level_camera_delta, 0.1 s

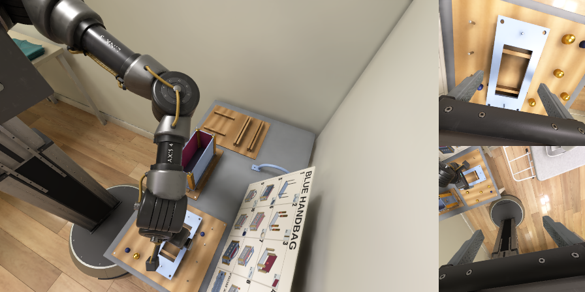R -399 219 3, 0 100 0, -53 0 -85, 110. L -127 676 124, 0 100 0, -90 0 43, 101. Camera 735, 2 82 57, 100 -2 0

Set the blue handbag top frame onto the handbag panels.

R500500500 L501525500500500500500
